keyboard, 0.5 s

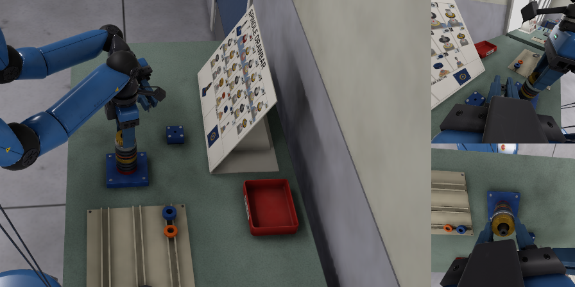R -155 1175 1164, -1 100 0, -36 0 93, 47. L -101 1156 1271, 54 34 -77, -82 0 -57, 14. Base. Camera 2175, 5 71 70, 100 -6 0

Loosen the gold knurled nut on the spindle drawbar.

R> a1 q16 z14 L> x14
